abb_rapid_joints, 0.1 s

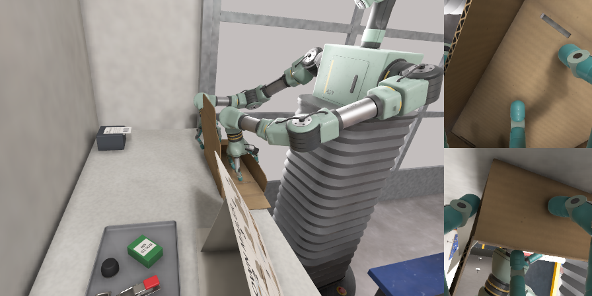R joints 29 42 -20 75 -120 110 -15, 479 -281 57, -1 76 -65, -97 15 20, 77, tips 0 -49 146, 38 21 146, -41 23 146. L joints 65 -6 -86 65 -138 114 87, 418 -92 25, -30 4 -95, 56 82 -14, 87, tips 0 53 147, 49 -28 146, -39 -23 146. Torso joints 465. Base. Camera 861 666 549, -37 -82 -44, -92 37 8
T_ROB_R: MoveAbsJ [29.2,42.5,-20.1,74.8,-120.0,110.2,-15.3], vmax, fine, tool0;
T_ROB_R: g_MoveTo 76.9;
T_ROB_R: Set_thumb [0.0,-49.4,146.3];
T_ROB_R: Set_index [37.6,20.5,146.1];
T_ROB_R: Set_middle [-41.2,22.8,146.5];
T_ROB_L: MoveAbsJ [64.8,-5.6,-85.9,64.7,-137.8,113.9,87.2], vmax, fine, tool0;
T_ROB_L: g_MoveTo 86.7;
T_ROB_L: Set_thumb [0.0,52.9,146.5];
T_ROB_L: Set_index [49.0,-27.6,146.0];
T_ROB_L: Set_middle [-38.7,-22.8,145.9];
Set_torso [465.1];
Set_base [0.0,0.0,0.0];

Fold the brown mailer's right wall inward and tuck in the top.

T_ROB_R: MoveAbsJ [29.3,42.5,-20.3,74.8,-120.1,110.3,-15.2], vmax, fine, tool0;
T_ROB_R: g_MoveTo 60.9;
T_ROB_R: Set_thumb [0.0,-42.9,146.3];
T_ROB_R: Set_index [35.7,20.1,146.1];
T_ROB_R: Set_middle [-38.7,19.8,146.5];
T_ROB_L: MoveAbsJ [63.9,-5.6,-85.6,63.2,-137.1,113.2,85.9], vmax, fine, tool0;
T_ROB_L: g_MoveTo 87.9;
T_ROB_L: Set_thumb [0.0,52.6,147.1];
T_ROB_L: Set_index [46.8,-26.7,146.2];
T_ROB_L: Set_middle [-42.7,-24.9,146.6];
